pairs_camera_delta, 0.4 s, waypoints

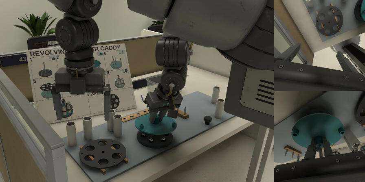R 67 96 872, -20 68 70, -92 12 -38, 21. L -138 62 643, -2 92 39, 100 2 1, 110. Base. Camera 1268, 3 -92 -39

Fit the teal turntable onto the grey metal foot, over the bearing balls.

R: position x=+0 y=+6 z=+2 rotation rx=-0.6 ry=+0.1 rz=-0.3 grip=-9 | L: position x=+0 y=+0 z=+0 | base forward=+0 left=+0 turn_left=+0.0
